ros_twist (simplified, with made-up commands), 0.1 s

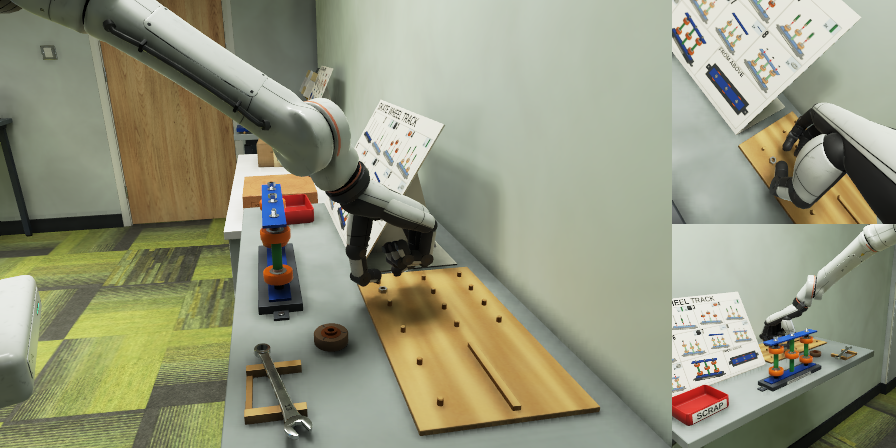R 707 -207 833, 4 0 -100, 100 5 4, 10, tips 25 44 154, 25 89 157, 9 62 105, -14 57 94, -31 55 84. Base. Camera 313 -785 1192, 43 83 -35, 88 -47 -2

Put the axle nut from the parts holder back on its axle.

twist: {linear: {x: 0.003, y: 0.016, z: -0.040}, angular: {x: 0.03, y: -0.07, z: 0.09}}
gripper: {position: 0.010}
thumb: {thumb_x: 0.000, thumb_y: 0.000, thumb_z: 0.000}
index: {index_x: 0.000, index_y: 0.000, index_z: 0.000}
middle: {middle_x: 0.000, middle_y: 0.000, middle_z: 0.000}
ring: {ring_x: 0.000, ring_y: 0.000, ring_z: 0.000}
little: {little_x: 0.000, little_y: 0.000, little_z: 0.000}
cmd_vel: {linear: {x: 0.000, y: 0.000}, angular: {z: 0.00}}
